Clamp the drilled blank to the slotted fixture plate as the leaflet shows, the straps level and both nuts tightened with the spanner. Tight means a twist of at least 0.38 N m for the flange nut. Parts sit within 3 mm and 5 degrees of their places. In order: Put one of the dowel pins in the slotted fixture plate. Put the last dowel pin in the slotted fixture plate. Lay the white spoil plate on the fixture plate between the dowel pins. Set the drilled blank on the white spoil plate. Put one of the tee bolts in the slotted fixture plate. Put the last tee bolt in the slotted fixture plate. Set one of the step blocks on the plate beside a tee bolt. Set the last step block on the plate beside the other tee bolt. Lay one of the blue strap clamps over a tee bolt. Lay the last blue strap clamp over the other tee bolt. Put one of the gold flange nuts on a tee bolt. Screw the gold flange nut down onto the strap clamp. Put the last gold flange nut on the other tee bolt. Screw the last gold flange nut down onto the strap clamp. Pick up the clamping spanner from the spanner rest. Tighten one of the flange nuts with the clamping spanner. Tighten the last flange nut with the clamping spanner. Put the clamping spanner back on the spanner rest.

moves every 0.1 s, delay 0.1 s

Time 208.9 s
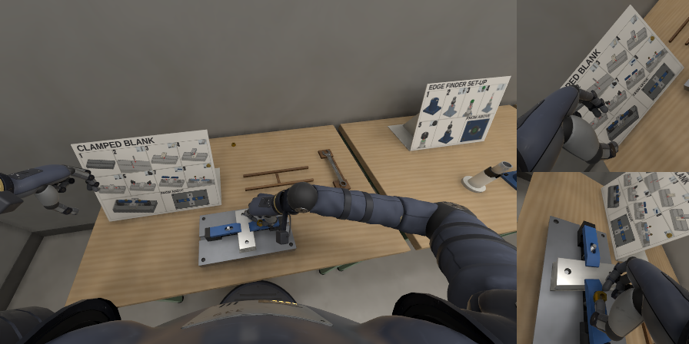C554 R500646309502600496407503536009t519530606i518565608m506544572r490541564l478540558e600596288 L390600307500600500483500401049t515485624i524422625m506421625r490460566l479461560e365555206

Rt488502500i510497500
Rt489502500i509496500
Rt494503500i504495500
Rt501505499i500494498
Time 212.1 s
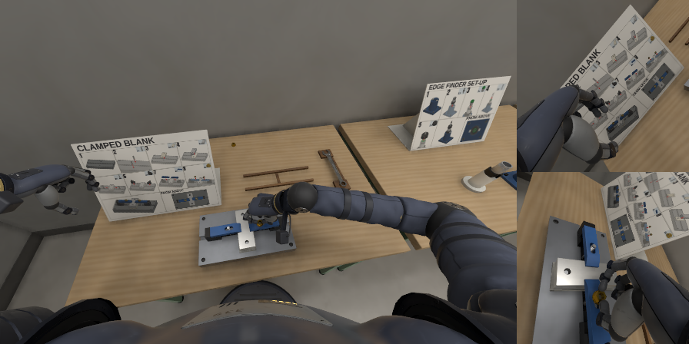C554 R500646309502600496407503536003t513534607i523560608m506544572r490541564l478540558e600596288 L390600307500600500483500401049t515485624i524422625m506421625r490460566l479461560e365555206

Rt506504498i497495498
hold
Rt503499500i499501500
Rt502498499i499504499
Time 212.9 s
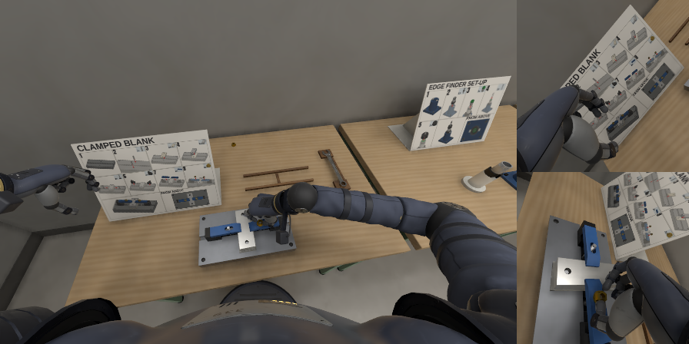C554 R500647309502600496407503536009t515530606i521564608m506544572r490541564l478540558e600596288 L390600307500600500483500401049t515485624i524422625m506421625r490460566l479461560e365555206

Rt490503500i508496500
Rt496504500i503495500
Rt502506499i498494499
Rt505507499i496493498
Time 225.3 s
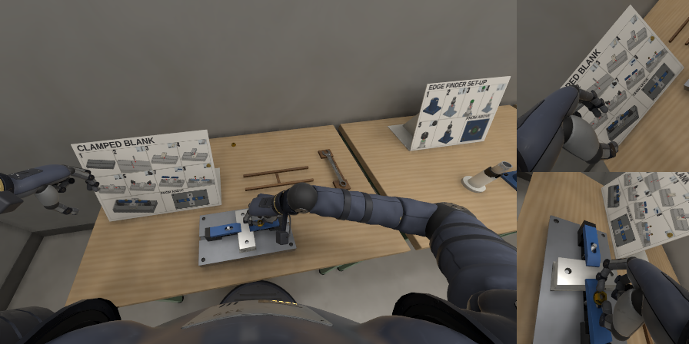C554 R500647309501600496407503536001t508535607i528557608m506544572r490541564l478540558e600596288 L390600307500600500483500401049t515485624i524422625m506421625r490460566l479461560e365555206

Rt507504498i495496497
Rt507504497i495496497
Rt507504497i495496497
Rt507505497i496495497
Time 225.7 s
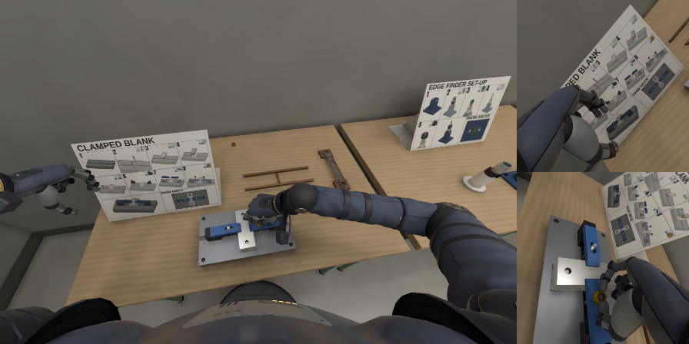C554 R500647309502600496407503536004t515533607i522560609m506544572r490541564l478540558e600596288 L390600307500600500483500401049t515485624i524422625m506421625r490460566l479461560e365555206

Ri497495497
Rt504505498
Rt502499499i499502499
Rt502497499i500504499
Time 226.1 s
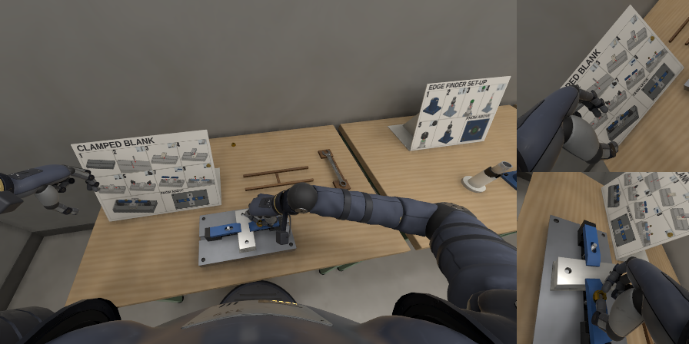C554 R500647309502600496407503536005t519533607i518560608m506544572r490541564l478540558e600596288 L390600307500600500483500401049t515485624i524422625m506421625r490460566l479461560e365555206

Rt500497500
Rt495498500i504503500
R500500500t490501500i508499500
Rt488502500i511497500
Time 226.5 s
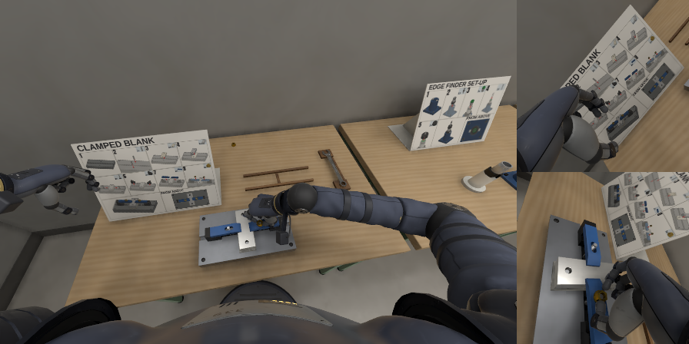C554 R500647309502600496407503536009t517530606i520564608m506544572r490541564l478540558e600596288 L390600307500600500483500401049t515485624i524422625m506421625r490460566l479461560e365555206

Rt491503500i507495500
Rt497504500i502495500
Rt503507499i498493499
Rt505508499i496493498
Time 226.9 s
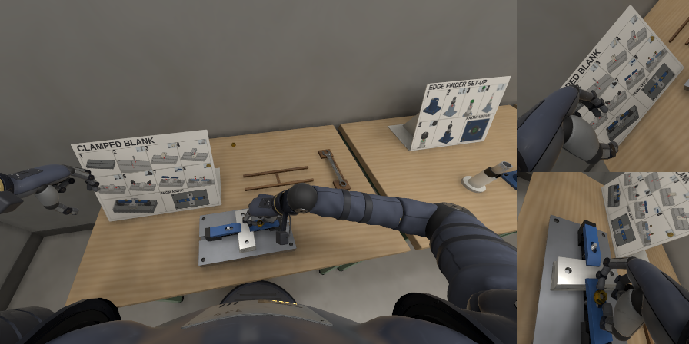C554 R500647309502600496407503536001t507535606i528558607m506544572r490541564l478540558e600596288 L390600307500600500483500401049t515485624i524422625m506421625r490460566l479461560e365555206

Rt505505499
Ri496496498
Rt506503498
R500501500t506503498i495496497
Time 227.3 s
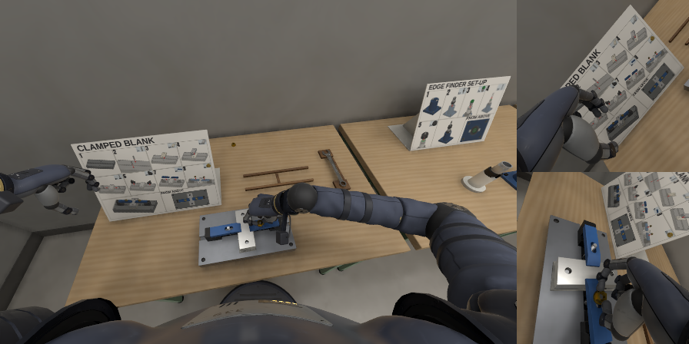C554 R500647309502600496407503536001t509535607i527558609m506544572r490541564l478540558e600596288 L390600307500600500483500401049t515485624i524422625m506421625r490460566l479461560e365555206

Rt507503498i495496497
Rt508504497i495496497
Ri495495497
Rt506504497
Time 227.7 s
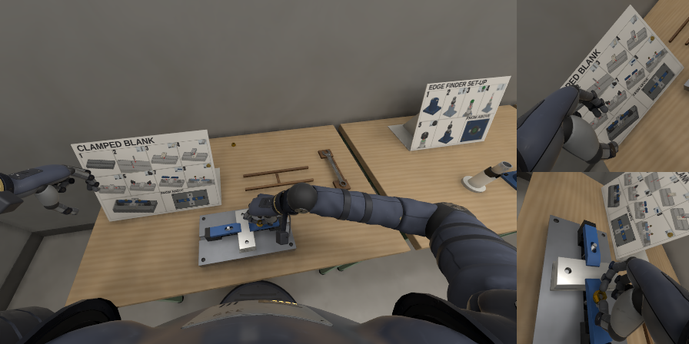C554 R500647309502600496407503536004t516534607i521560609m506544572r490541564l478540558e600596288 L390600307500600500483500401049t515485624i524422625m506421625r490460566l479461560e365555206

hold
Rt502499500i499500500
Rt501498500i499503500
Rt501497500i499504500
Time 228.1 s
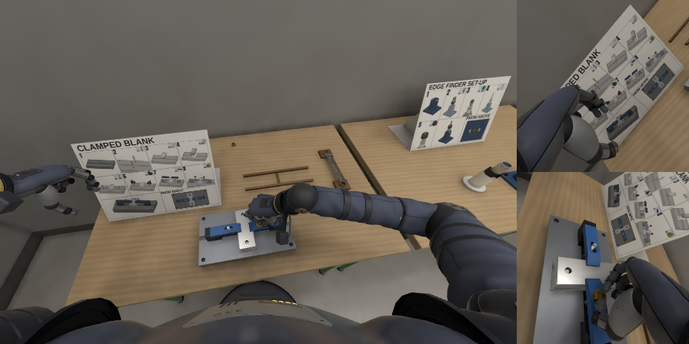C554 R500647309502600496407503536005t519532606i518561608m506544572r490541564l478540558e600596288 L390600307500600500483500401049t515485624i524422625m506421625r490460566l479461560e365555206

Rt498498500i503503500
Rt492499500i507501500
R500500500t489501500i511498500
Rt489503500i509496500
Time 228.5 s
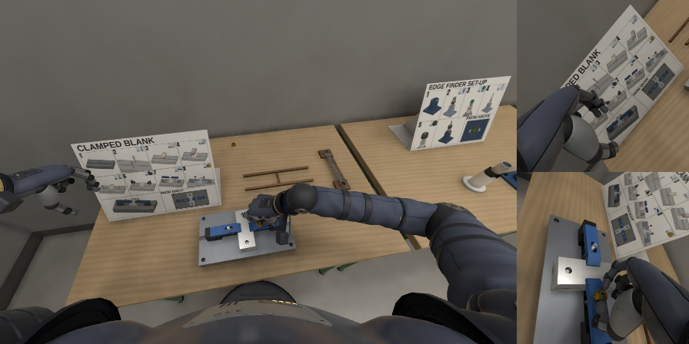C554 R500647309502600496407503536008t512530606i525564609m506544572r490541564l478540558e600596288 L390600307500600500483500401049t515485624i524422625m506421625r490460566l479461560e365555206

Rt494504500i504495499
Rt500506499i499493498
Rt505507499i496493498
Rt506505499i496494498
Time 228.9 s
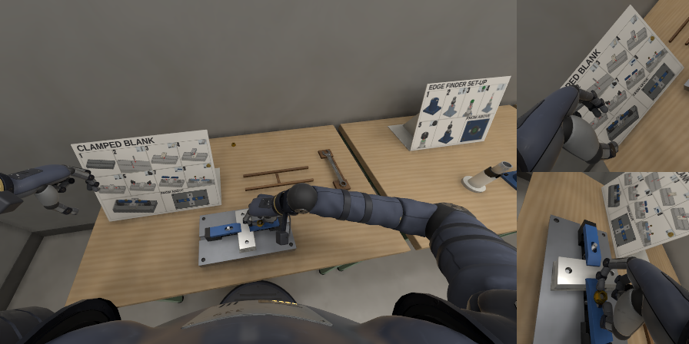C554 R500647309502600496407503536001t507535606i528557607m506544572r490541564l478540558e600596288 L390600307500600500483500401049t515485624i524422625m506421625r490460566l479461560e365555206

hold
Rt505503499i496496498
Rt506503498
Rt507503498i495496498
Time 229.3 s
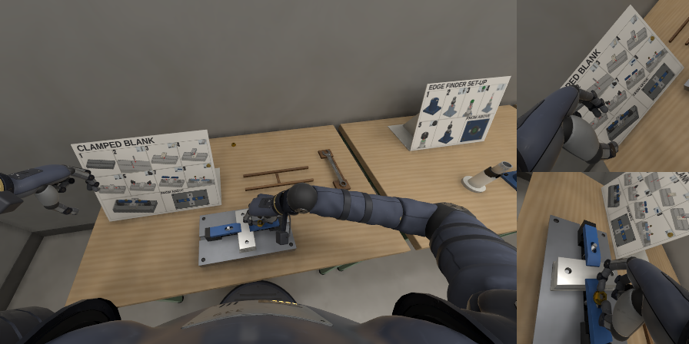C554 R500647309502600496407503536002t510534607i526558609m506544572r490541564l478540558e600596288 L390600307500600500483500401049t515485624i524422625m506421625r490460566l479461560e365555206

Rt507504497i495496497
Rt507504497i495496497
Rt506504497i496495497
Rt505505497
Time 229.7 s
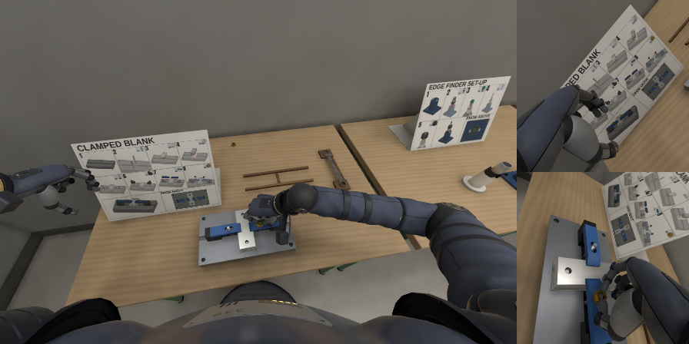C554 R500647309502600496407503536004t517533607i520560609m506544572r490541564l478540558e600596288 L390600307500600500483500401049t515485624i524422625m506421625r490460566l479461560e365555206

Rt502499500i498500500
Rt502498499i499502499
Rt502497499i500505499
Rt499498500i501504500
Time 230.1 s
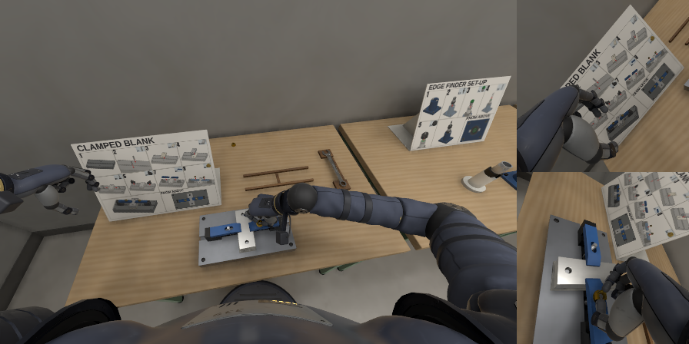C554 R500647309502600496407503536006t519532606i518562608m506544572r490541564l478540558e600596288 L390600307500600500483500401049t515485624i524422625m506421625r490460566l479461560e365555206

Rt494499500i505502500
R500500500t489501500i509498500
Rt488502500i510496500
Rt492503500i506495500
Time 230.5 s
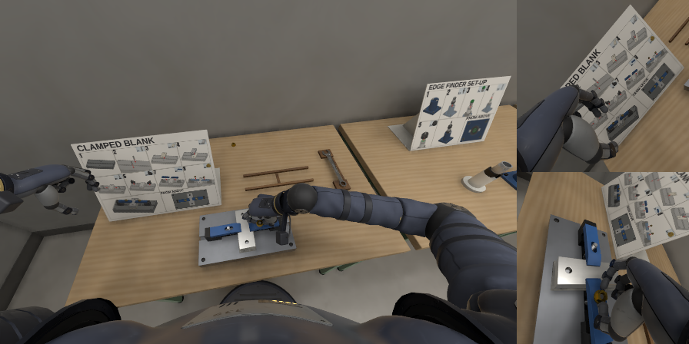C554 R500647309502600496407503536007t509531606i527563608m506544572r490541564l478540558e600597288 L390600307500600500483500401049t515485624i524422625m506421625r490460566l479461560e365555206

Rt498505500i501494499
Rt504507499i497493498
Rt505507499i496493498
Rt505504499
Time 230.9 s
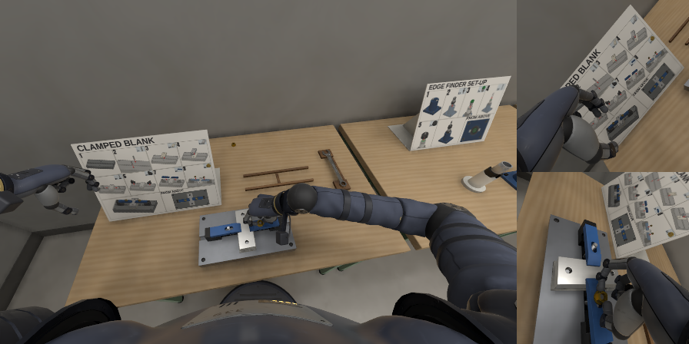C554 R500647309502600496407503536000t508536606i528558608m506544572r490541564l478540558e600597288 L390600307500600500483500401049t515485624i524422625m506421625r490460566l479461560e365555206

Rt505503499i496496498
Rt506503498
Rt507503498i495496497
Rt507504497i495496497
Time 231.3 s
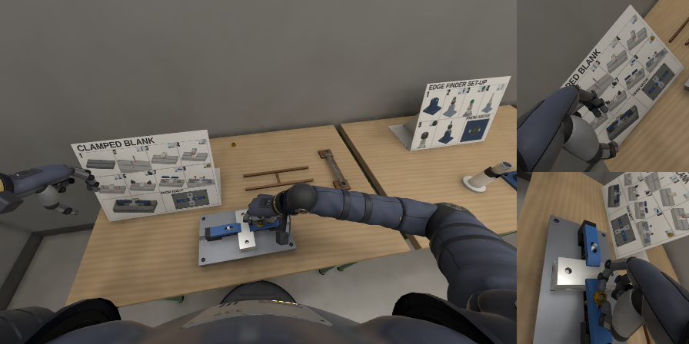C554 R500647309502600496407503536002t511534607i525559609m506544572r490541564l478540558e600596288 L390600307500600500483500401049t515485624i524422625m506421625r490460566l479461560e365555206

Rt507504497i495496497
Rt507504497i496495497
hold
Rt505505498
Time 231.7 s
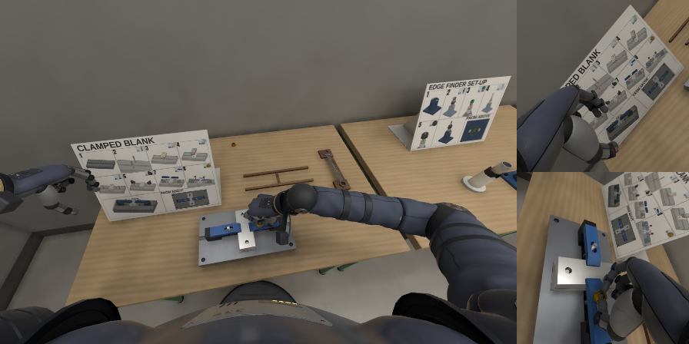C554 R500647309502600496407503536004t517533607i520560609m506544572r490541564l478540558e600596288 L390600307500600500483500401049t515485624i524422625m506421625r490460566l479461560e365555206

Rt502499500i499501500
Rt502497499i499504499
Rt500497500
Rt496498500i503503500
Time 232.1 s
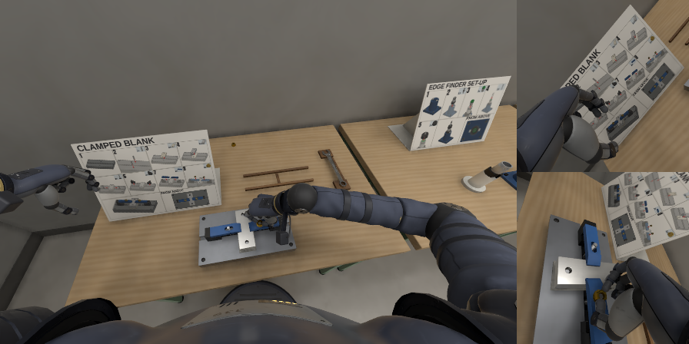C554 R500647309502600496407503536008t520531606i518563608m506544572r490541564l478540558e600597288 L390600307500600500483500401049t515485624i524422625m506421625r490460566l479461560e365555206

Rt491500500i508500500
R500500500t488502500i511497500
Rt490503500i508495500
Rt496504500i503495500
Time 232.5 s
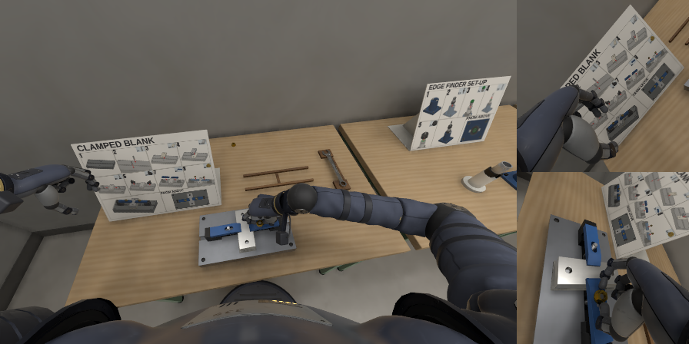C554 R500647309502600496407503536006t508532606i529562608m506544572r490541564l478540558e600597288 L390600307500600500483500401049t515485624i524422625m506421625r490460566l479461560e365555206

Rt502506499i498494499
Rt505507499i496493498
Rt505505499i496494498
Rt505504499
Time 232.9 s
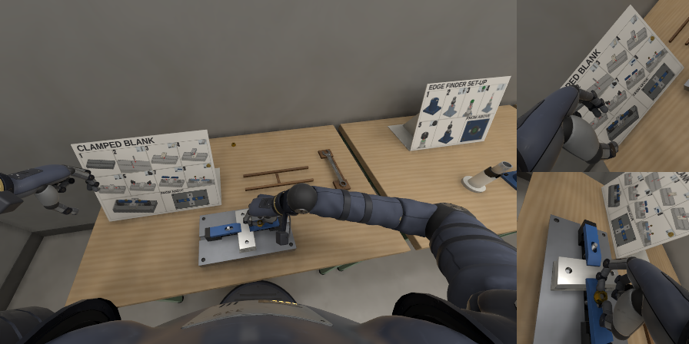C554 R500647309502600496407503536001t508535606i528558608m506544572r490541564l478540558e600597288 L390600307500600500483500401049t515485624i524422625m506421625r490460566l479461560e365555206

Rt506504498i496496497
Rt506503498i495496497
Rt507503498i495496497
Rt507504497i495496497
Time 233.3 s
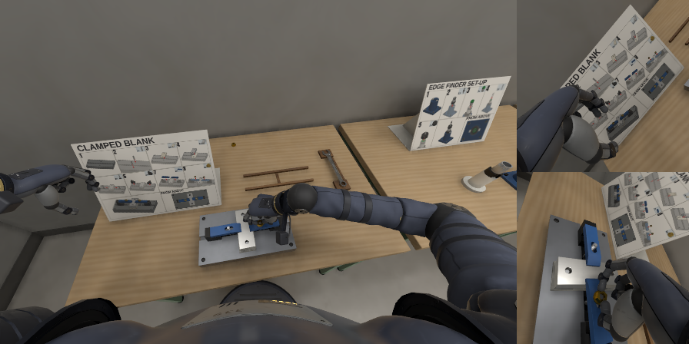C554 R500647309502600496407503536003t512534607i524560609m506544572r490541564l478540558e600597288 L390600307500600500483500401049t515485624i524422625m506421625r490460566l479461560e365555206

Rt507504497i496495497
Ri496495497
Rt505505497
Rt502499500i498500499
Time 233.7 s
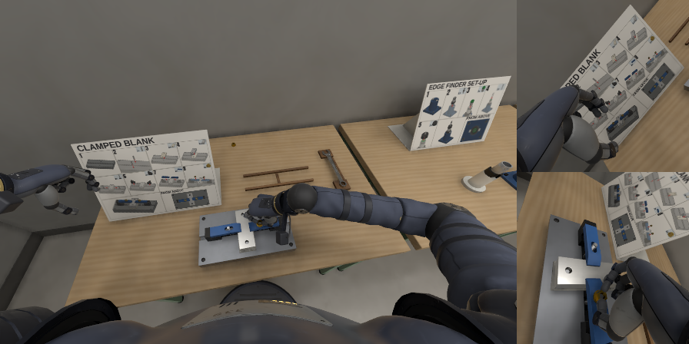C554 R500647309502600496407503536004t518533607i518561608m506544572r490541564l478540558e600597288 L390600307500600500483500401049t515485624i524422625m506421625r490460566l479461560e365555206

Rt502498500i500503500
Rt501497500i500504500
Rt498498500i502503500
Rt493499500i506501500
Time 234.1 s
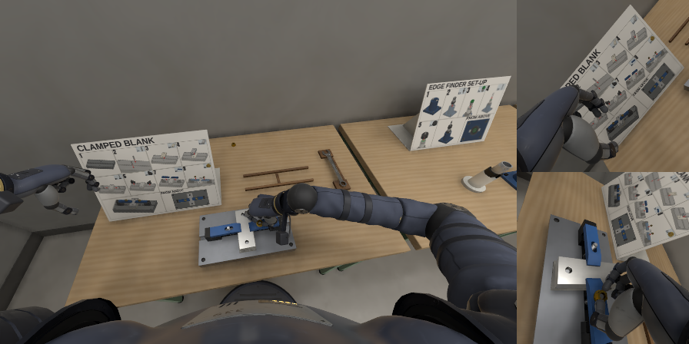C554 R500647309502600496407503536009t519530606i518564608m506544572r490541564l478540558e600597287 L390600307500600500483500401049t515485624i524422625m506421625r490460566l479461560e365555206

R500500500t489501500i510498500
Rt489502500i510496500
Rt493504500i505495499
Rt499505500i500494499
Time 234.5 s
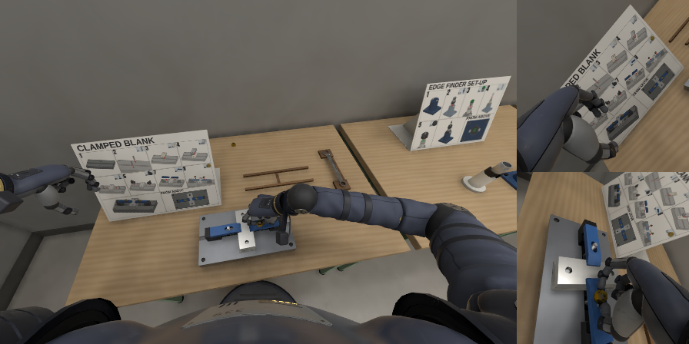C554 R500647309502600496407503536005t507532606i529561608m506544572r490541564l478540558e600597287 L390600307500600500483500401049t515485624i524422625m506421625r490460566l479461560e365555206

Rt504507499i496493498
Rt505507498i496493498
Rt505504499i497496499
Ri496496498
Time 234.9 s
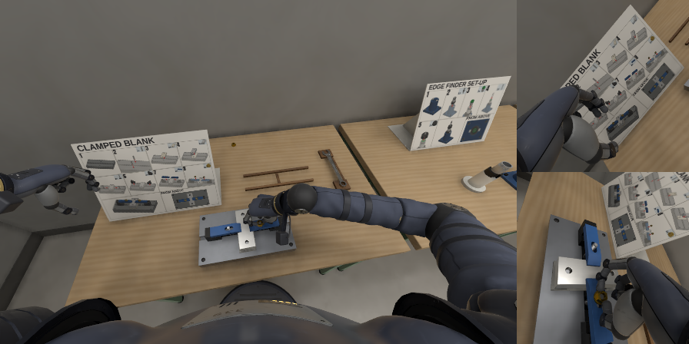C554 R500647309502600496407503536000t508536607i528557608m506544572r490541564l478540558e600597288 L390600307500600500483500401049t515485624i524422625m506421625r490460566l479461560e365555206

Rt506503498i495496498
Rt507503497i495496497
Rt507504497i495496497
Rt507504497i495496497
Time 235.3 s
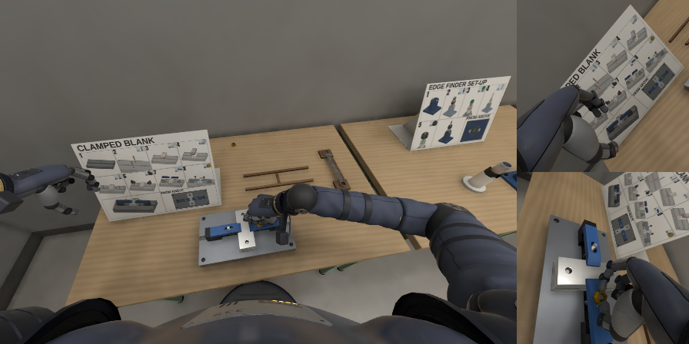C554 R500647309502600496407503536003t513533607i523560609m506544572r490541564l478540558e600597288 L390600307500600500483500401049t515485624i524422625m506421625r490460566l479461560e365555206

Rt506505497i496495497
Rt505505497
Rt504505498
Rt502499499i499502499
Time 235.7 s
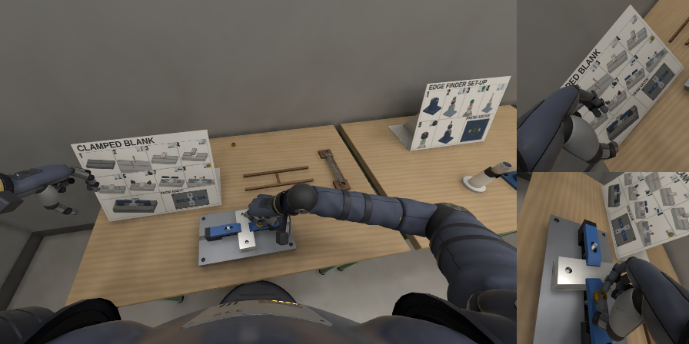C554 R500647309502600496407503536004t518533607i519560609m506544572r490541564l478540558e600597288 L390600307500600500483500401049t515485624i524422625m506421625r490460566l479461560e365555206

Rt502497499i499504499
Rt500497500i500504500
Rt495498500i504502500
R500500500t490501500i509499500
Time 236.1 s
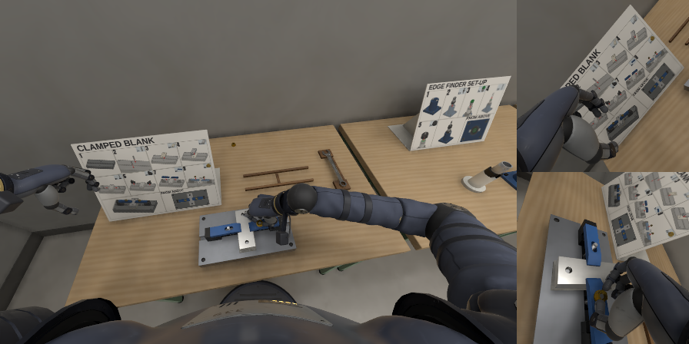C554 R500647309502600496407503536009t518530606i519564608m506544572r490541564l478540558e600597287 L390600307500600500483500401049t515485624i524422625m506421625r490460566l479461560e365555206

Rt488502500i511497500
Rt491503500i507496500
Rt497504500i502495499
Rt502506499i497493498
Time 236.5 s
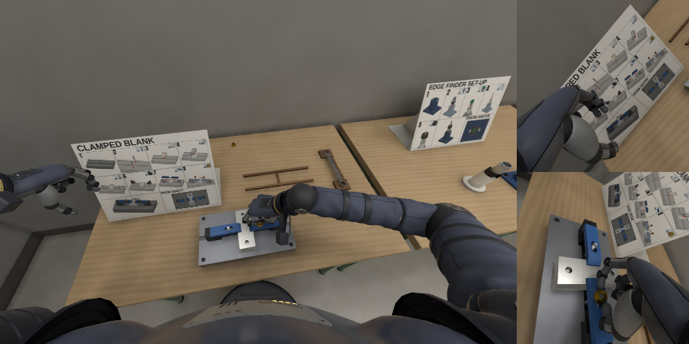C554 R500648309502600496407503536004t506533606i529560608m506544572r490541564l478540558e600597287 L390600307500600500483500401049t515485624i524422625m506421625r490460566l479461560e365555206

Rt505508499i496492498
Rt505505499i496495499
Rt505504499
Rt506503498i496496497
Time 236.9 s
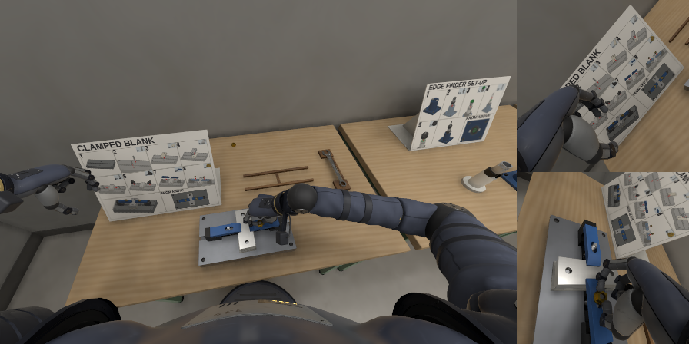C554 R500647309501600496407503536001t508535607i527558609m506544572r490541564l478540558e600597288 L390600307500600500483500401049t515485624i524422625m506421625r490460566l479461560e365555206

Rt507503498i496496497
Rt507504497i495496497
Rt507504497i495496497
Rt506504497i495495497
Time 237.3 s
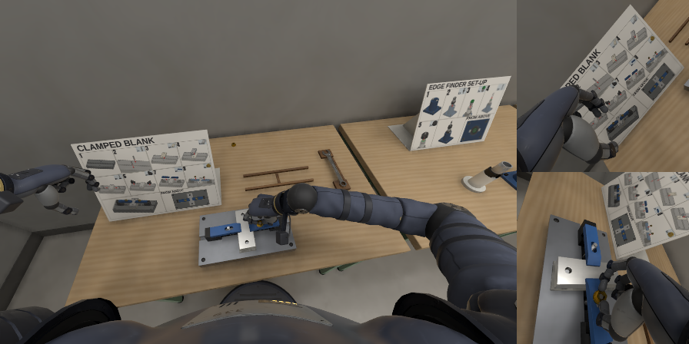C554 R500647309502600496407503536003t513534607i523560609m506544572r490541564l478540558e600597288 L390600307500600500483500401049t515485624i524422625m506421625r490460566l479461560e365555206

Rt506504497
hold
Rt502499500i499500500
Rt502498500i499504500
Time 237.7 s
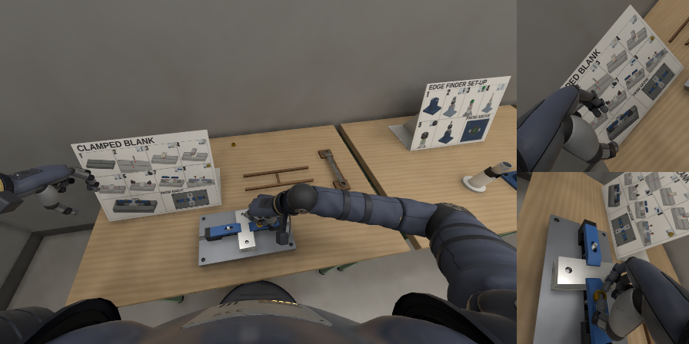C554 R500647309502600496407503536004t519533606i519560608m506544572r490541564l478540558e600597287 L390600307500600500483500401049t515485624i524422625m506421625r490460566l479461560e365555206

Rt501497500
R500501500t497498500i502503500
Rt492500500i507500500
Rt488502500i510497500
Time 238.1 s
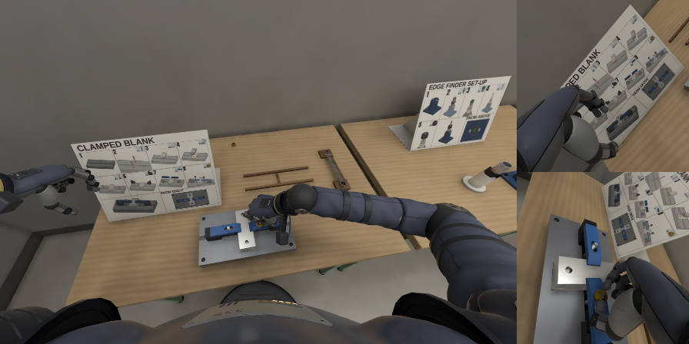C554 R500648309502600496407503536009t516530606i521564609m506544572r490541564l478540558e600597287 L390600307500600500483500401049t515485624i524422625m506421625r490460566l479461560e365555206

Rt489502500i509496500
Rt494503500i504495499
Rt501505499i500494498
Rt505507499i496493498
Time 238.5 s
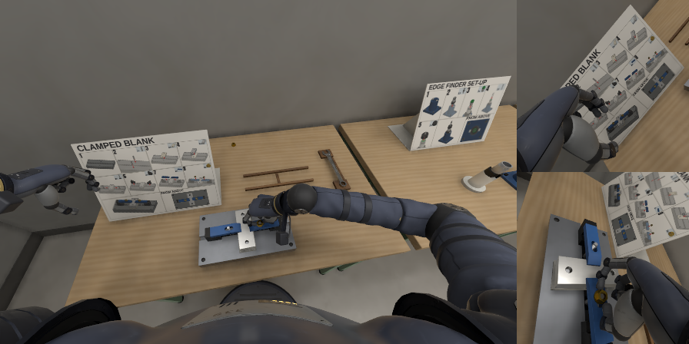C554 R500648309502600496407503536003t507534606i529559608m506544572r490541564l478540558e600597287 L390600307500600500483500401049t515485624i524422625m506421625r490460566l479461560e365555206

Rt506506499i496494498
hold
Rt505504498i496496497
Rt506503498
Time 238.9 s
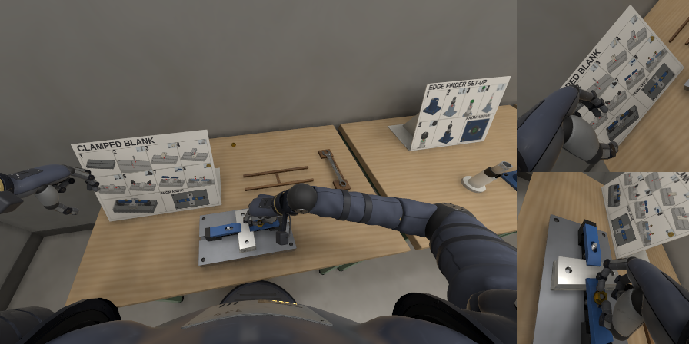C554 R500648309502600496407503536001t509535607i527558608m506544572r490541564l478540558e600597288 L390600307500600500483500401049t515485624i524422625m506421625r490460566l479461560e365555206

Rt507503497i495496497
Rt507504497i495496497
Rt507504497i495495497
Rt506504497i496495497
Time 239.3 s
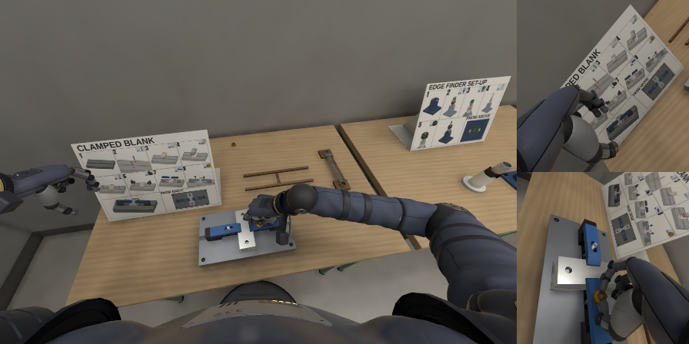C554 R500648309502600496407503536004t515533607i522560609m506544572r490541564l478540558e600597287 L390600307500600500483500401049t515485624i524422625m506421625r490460566l479461560e365555206

hold
Rt502499500i498500500
Rt502498500i499502500
Rt502497500i499504500
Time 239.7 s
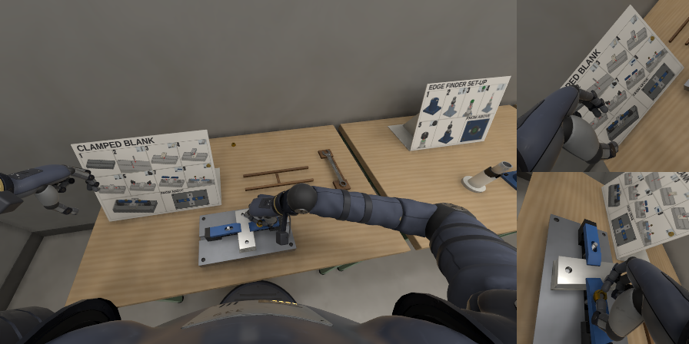C554 R500648309502600496407503536006t519532607i518561609m506544572r490541564l478540558e600597287 L390600307500600500483500401049t515485624i524422625m506421625r490460566l479461560e365555206

Rt499498499i500503499
Rt494499500i505502500
Rt489501500i509499500
Rt488502500i511496500
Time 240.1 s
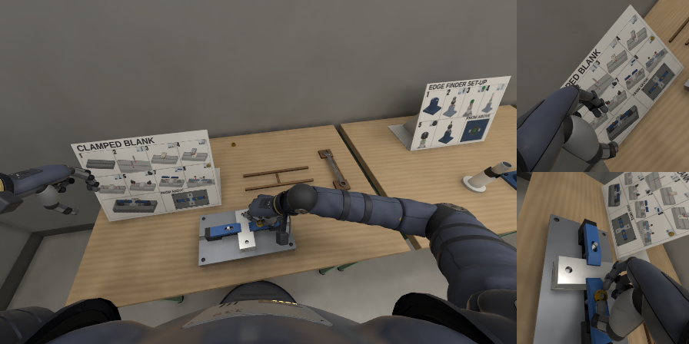C554 R500648309502600496407503536009t514530606i523564608m506544572r490541564l478540558e600597287 L390600307500600500483500401049t515485624i524422625m506421625r490460566l479461560e365555206

Rt492503500i506495500
Rt498505500i501494499
Rt504507499i497493498
Rt505507499i496493498
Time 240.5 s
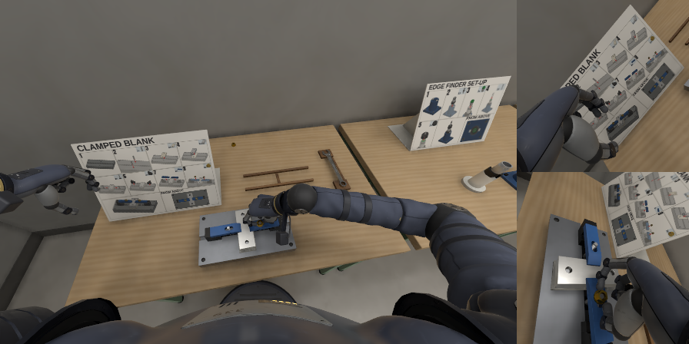C554 R500648309502600496407503536001t507535606i528558608m506544572r490541564l478540558e600597287 L390600307500600500483500401049t515485624i524422625m506421625r490460566l479461560e365555206

Rt505504499
Rt505504499i496495498
Rt506503498i495496497
Rt507503498i495496497
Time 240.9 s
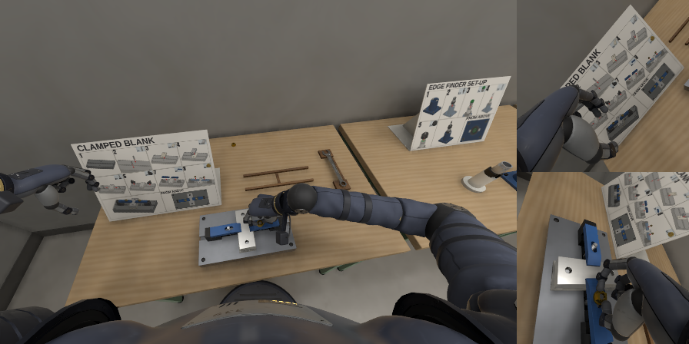C554 R500647309501600496407503536001t509535607i527558609m506544572r490541564l478540558e600597288 L390600307500600500483500401049t515485624i524422625m506421625r490460566l479461560e365555206

Rt508504497i495496497
Rt507504497i495496497
Rt506505497
Rt505505497i497495497
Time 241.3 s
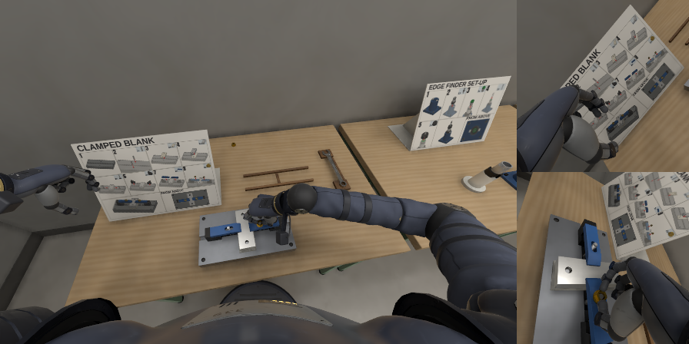C554 R500648309502600496407503536004t516533607i520560609m506544572r490541564l478540558e600597287 L390600307500600500483500401049t515485624i524422625m506421625r490460566l479461560e365555206

hold
Rt502499499i498501499
Rt502498499i499504499
Rt501497500
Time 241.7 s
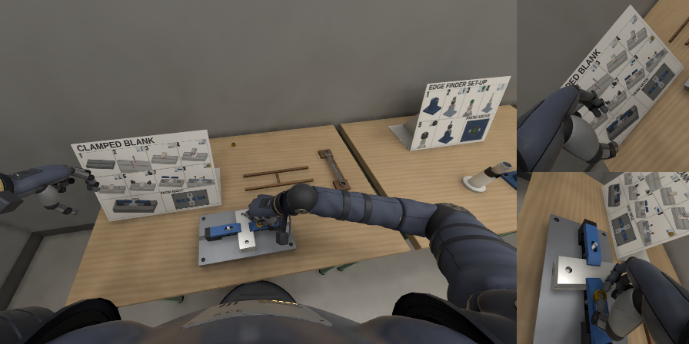C554 R500648309502600496407503536006t519532606i518562608m506544572r490541564l478540558e600597287 L390600307500600500483500401049t515485624i524422625m506421625r490460566l479461560e365555206

Rt497498500i504503500
Rt491500500i508500500
R500500500t488502500i511497500
Rt490503500i508495500
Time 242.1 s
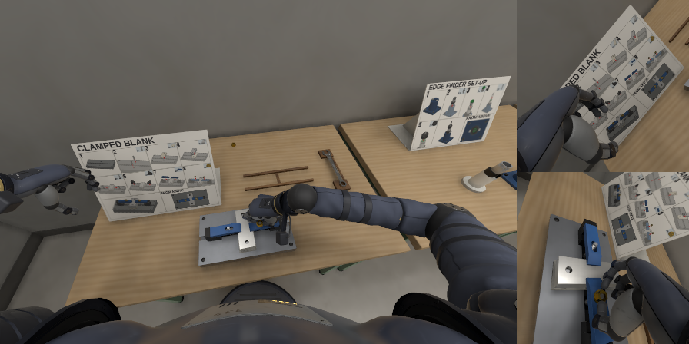C554 R500648309502600496407503536008t512531606i526564608m506544572r490541564l478540558e600597287 L390600307500600500483500401049t515485624i524422625m506421625r490460566l479461560e365555206

Rt496504500i503495499
Rt501506500i498493499
Rt505507499i496493498
Rt505505499i496494499
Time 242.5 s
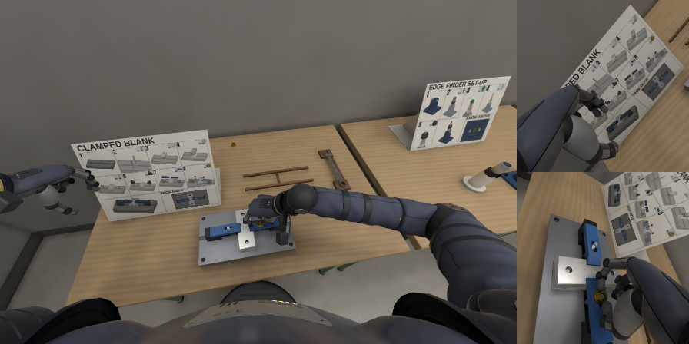C554 R500648309502600496407503536001t508535606i528558607m506544572r490541564l478540558e600597287 L390600307500600500483500401049t515485624i524422625m506421625r490460566l479461560e365555206

Ri496495498
R500501500t506504498
Rt506504498i495496497
Rt507504497i495496497
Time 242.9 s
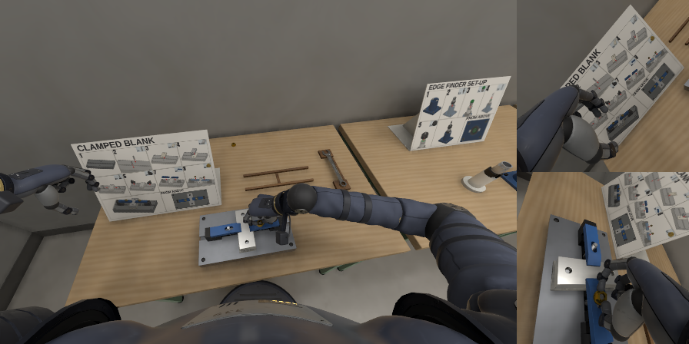C554 R500648309501600496407503536002t510534607i527558609m506544572r490541564l478540558e600597288 L390600307500600500483500401049t515485624i524422625m506421625r490460566l479461560e365555206

Rt507504497i494496497
Rt507504497
Rt506505497i496495497
Rt505505497
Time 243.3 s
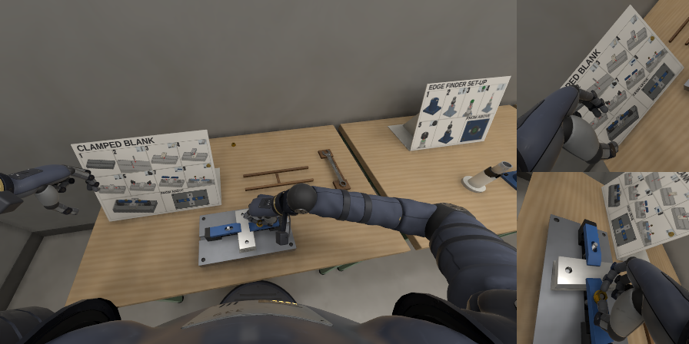C554 R500648309502600496407503536004t517533607i519560609m506544572r490541564l478540558e600597287 L390600307500600500483500401049t515485624i524422625m506421625r490460566l479461560e365555206

Rt502499500i498500500
Rt502498500i500503500
Rt501497500i499504500
Rt499498499i502503499
